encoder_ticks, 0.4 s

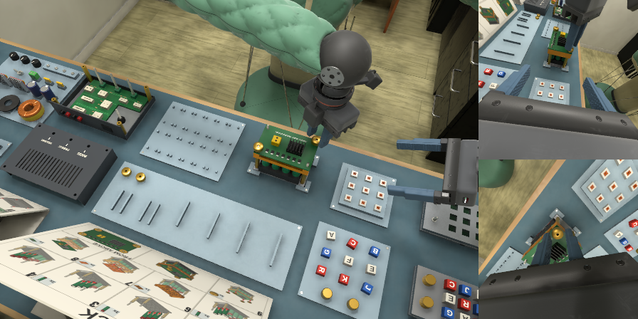R joints 110 8 -101 93 -71 81 -65, 694 212 108, 0 0 -100, 54 84 0, 26. L joints 77 73 -71 101 148 -68 108, 727 373 137, 0 -91 -41, -100 0 0, 96. Torso joints 460. Base. Camera 1134 222 698, -47 -21 -86, -38 93 -1
3302,2137,903,3108,1244,2971,1307,26,2925,2880,1236,3195,3732,1270,3275,96,460,0,0,2048

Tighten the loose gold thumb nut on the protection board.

3260,2144,950,3110,1203,3013,737,26,2924,2880,1236,3196,3732,1270,3274,96,462,0,0,2048
